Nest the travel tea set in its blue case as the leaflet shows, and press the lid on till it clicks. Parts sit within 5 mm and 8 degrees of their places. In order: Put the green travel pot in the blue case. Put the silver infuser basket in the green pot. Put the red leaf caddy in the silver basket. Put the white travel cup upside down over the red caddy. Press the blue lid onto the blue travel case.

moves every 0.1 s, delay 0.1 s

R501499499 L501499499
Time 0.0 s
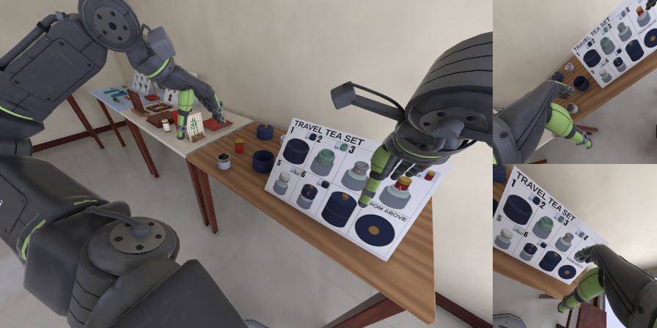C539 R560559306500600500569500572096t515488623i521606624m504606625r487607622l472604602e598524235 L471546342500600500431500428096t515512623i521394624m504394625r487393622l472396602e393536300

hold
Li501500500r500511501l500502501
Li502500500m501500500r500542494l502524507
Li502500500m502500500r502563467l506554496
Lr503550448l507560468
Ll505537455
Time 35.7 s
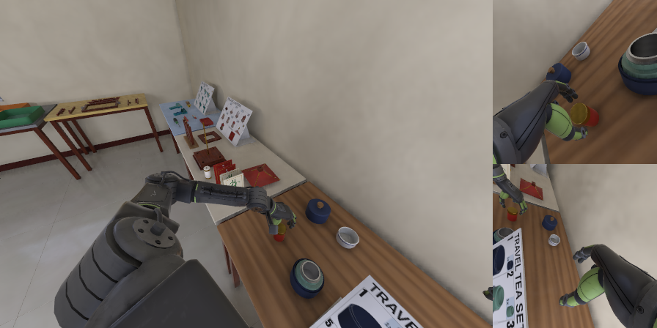C539 R606592257501600502518498598083t515498625i524595626m507596626r490540566l478539559e613560159 L533656340501600502404502473061t515491625i523414626m506415625r490460566l479461559e434593333

L499501499t500502500i500499500m500498500r500500501l500500501
Li500499500
hold
Lt500496500i500504500m500505500
Lm500505500
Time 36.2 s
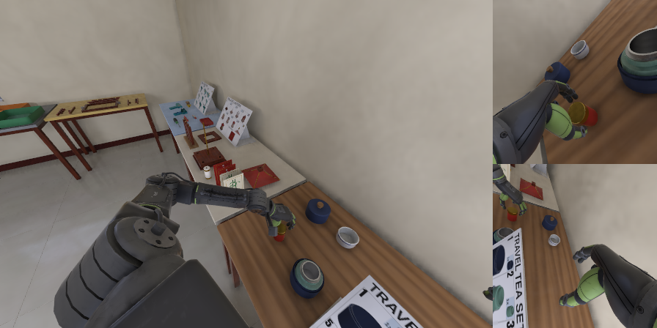C539 R606592257501600502518498598083t515498625i524595626m507596626r490540566l478539559e613560159 L533657340502600502404502473060t515491625i523415626m506415625r490460566l479461560e434594332

Li500504500m500505500
Lt500496500i500505500m500505500
Lt500496500i500505500m500505500
Lt500496500i500505500m500505500
Lt500496500i500506500m500505500
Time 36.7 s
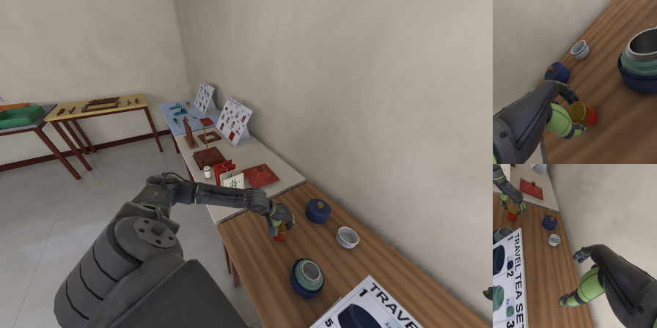C539 R606592257501600502518498598083t515498625i524595626m507596626r490540566l478539559e613560159 L533657340502600502404502473046t515484625i523422626m506424625r490460566l479461560e434594332

Lt500500499i500506500m500505500
Lt500501500i500506500m500499500
Lt500491499i500503499m500502499r500500499l500500499
Lt501481497i500505498m500506498r500500497l500500497
Lt502474494i499509497m500510497l501500497
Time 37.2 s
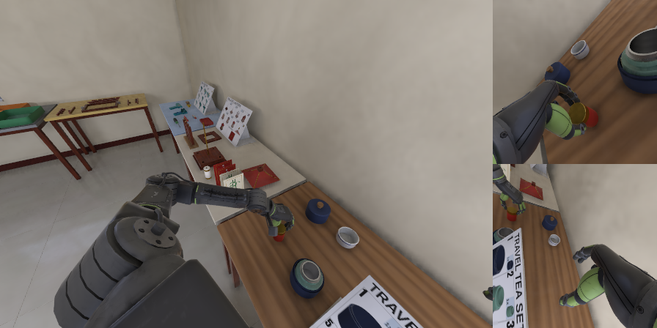C539 R606592257501600502518498598083t515498625i524595626m507596626r490540566l478539559e613560159 L533657340502600502404502473042t515485624i524429626m506426625r490460566l479461560e434594332

Lt502481496i499509498m500508498r500500497
Lt502481496i499511498m500510497r500500497l501499498
L499498499l501500498
L499496499i498511498r500500497l500500498
L499493500t502480496r500500497l500500498
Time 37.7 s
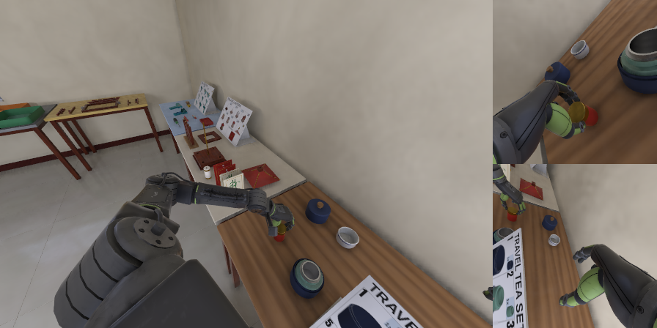C539 R606592257501600502518498598083t515498625i524595626m507596626r490540566l478539559e613560159 L533657340501600502404502473038t515481624i525427625m506427625r490460561l479460556e434593332

L499484499m500511497l500500498
L499474498t502479495r500499498l500499498e497486506
L502464493500502500500t502478495i499512498l500499498
L505458487500504500500r499499498
L507456482500506500500
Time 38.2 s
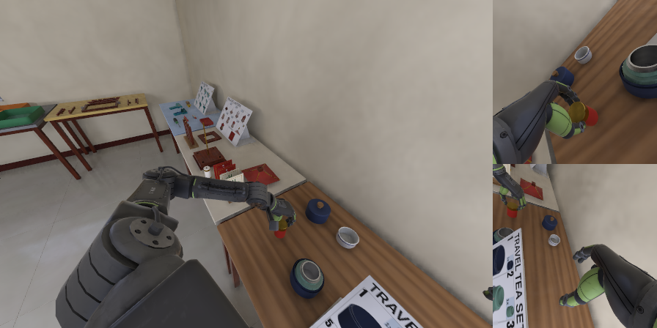C539 R606592257501600502518498598083t515498625i524595626m507596626r490540566l478539559e613560159 L533647339502600502403502474038t515481624i524428625m506427625r491459558l479459552e433588334

L508457478500507500500
L510460472500507500500r500498499l500499499
L513465467500507500500
L516473463500507500500
L518480459499507500500
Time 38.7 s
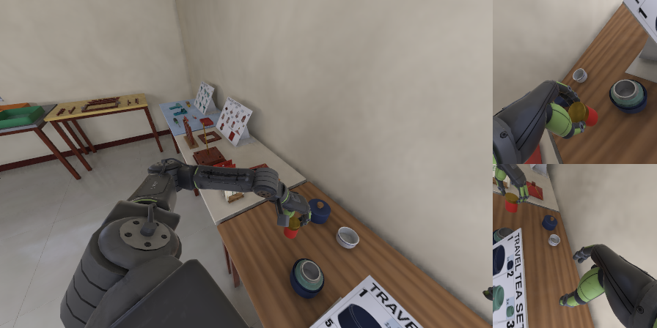C539 R606592257501600502518498598083t515498625i524595626m507596626r490540566l478539559e613560159 L538625326502600503401502486038t515481624i524428626m506427625r490458556l478458551e439585338

L517490455499506500500
L516499455500505500500
L513508461500504500500
L510514469500503500500
L504518482500502500500
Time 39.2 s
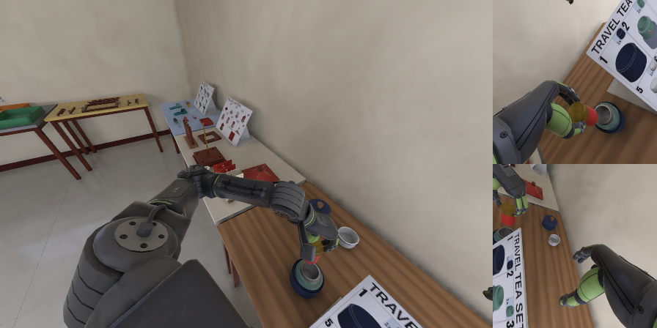C539 R606592257501600502518498598083t515498625i524595626m507596626r490540566l478539559e613560159 L548622303502600502400502497038t515481624i524428626m506427625r490457556l478458551e457592339

L500518493
L499511498
hold
hold
Lt503478495
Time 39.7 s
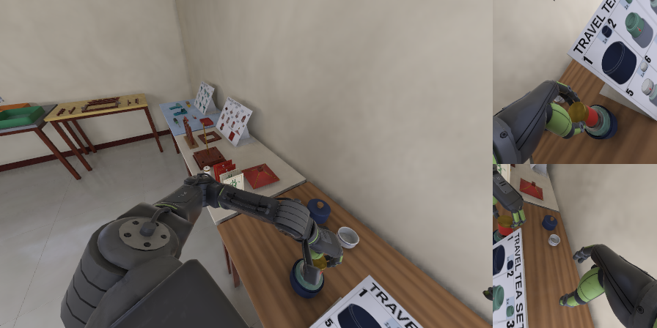C539 R606592257501600502518498598083t515498625i524595626m507596626r490540566l478539559e613560159 L549629298502600502400502498038t515481624i524428626m506427625r490457556l478458551e460597336

hold
L498499500
L498501501
L499506502
L499509502e497500500
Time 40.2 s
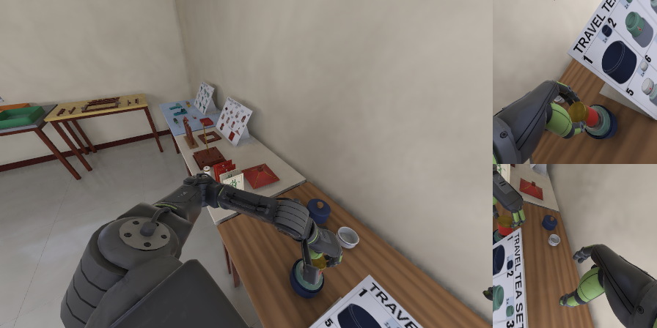C539 R606592257501600502518498598083t515498625i524595626m507596626r490540566l478539559e613560159 L549629298502600502400502498038t516481624i524428626m506427625r490457556l478458551e459597336

L499509501
L500510500
L499514500
L499516500
L499517500
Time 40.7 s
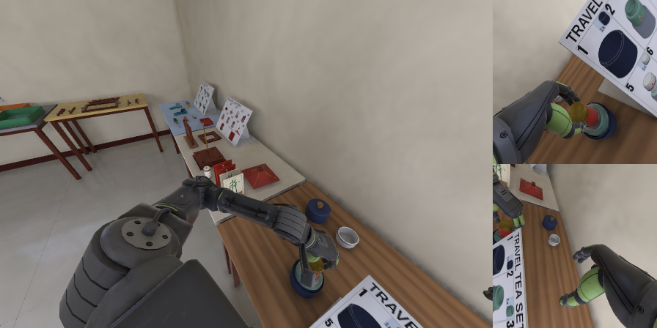C539 R606592257501600502518498598083t515498625i524595626m507596626r490540566l478539559e613560159 L549636299502600502400502498038t516481624i524428626m506427625r490457556l478458551e458599335

L499518500
L499518500
L499514500
L499509500
L499504500
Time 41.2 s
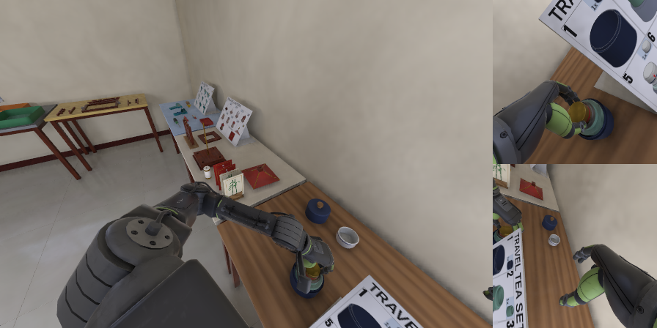C539 R606592257501600502518498598083t515498625i524595626m507596626r490540566l478539559e613560159 L550646299502600502400502498038t516481624i524428626m506427625r490457556l478458551e456603332

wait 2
Lt501489498i499506499m500505499
L499499500t500501500i500501500m500501500
L499498500t500502500i500498500m500498500
L499496500t500503500i500496500m500496500
L499486500t500509500i500487500m500489500r500501502l500501501
L501475501t500520500i499477499m500478500r500503503l501503503
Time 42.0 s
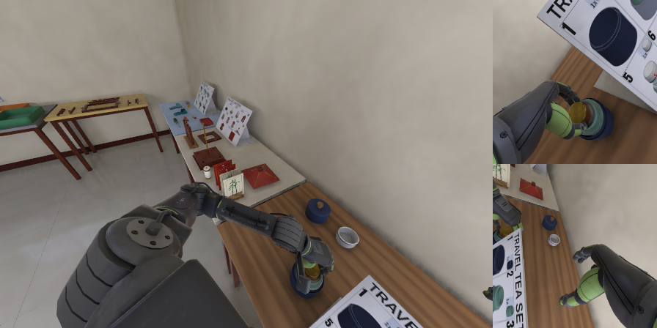C539 R606592257501600502518498598083t515498625i524595626m507596626r490540566l478539559e613560159 L550646299502600502400502498043t516484624i524426626m506425625r490457556l478458551e455603332

L510470506500499500500t499521500i499478500m500477500r500502506l501502505
L520471512500497500500r500501504
L530480520500495500500i500495500l500500502
L538492526500495500500r500500502l500500502e530493502
L540501528500495500500e531495499
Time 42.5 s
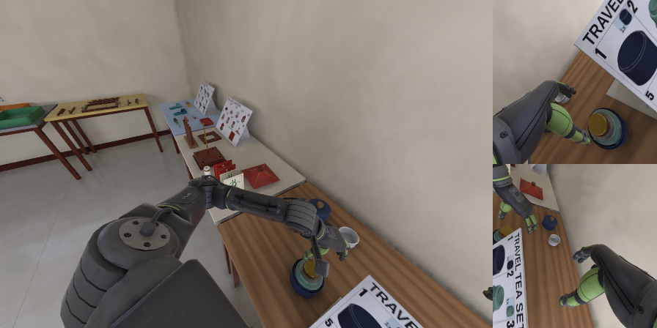C539 R606592257501600502518498598083t515498625i524595626m507596626r490540566l478539559e613560159 L558633305502600502400502494092t515507624i524400626m507400625r490460562l479461556e465598335

L540506527500494500500r500500502e530499496
L539509527500493499500r500500502l500500502e530501493
L539511527501494499500r500500502e530500492
L538514526501494499500r500500502
L538516526501494499500l501500501
